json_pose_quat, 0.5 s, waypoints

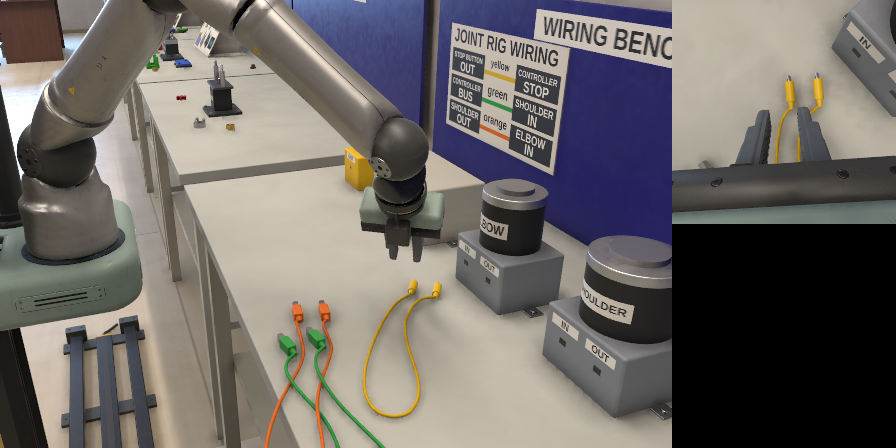R 518 -293 91, 28 41 -87, 82 -57 -1, 25. Base. Camera 129 -1089 524, 30 86 -40, 94 -33 -1
{"arm": {"position": [0.518, -0.293, 0.091], "rotation": [0.123, -0.855, -0.449, -0.227], "gripper": 0.025}, "base": [0.000, 0.000, 0.000]}

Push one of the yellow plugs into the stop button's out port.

{"arm": {"position": [0.526, -0.298, 0.082], "rotation": [0.120, -0.856, -0.448, -0.228]}}
